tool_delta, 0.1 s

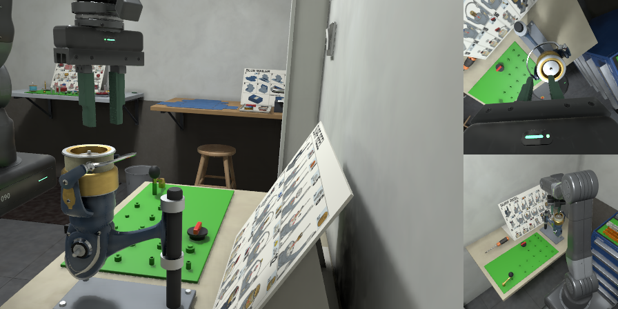R -181 94 555, 0 100 0, -69 0 -72, 31. Base. Camera 373, 1 25 97, 100 -5 0

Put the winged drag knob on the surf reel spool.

R494464503500500459500 B500500500
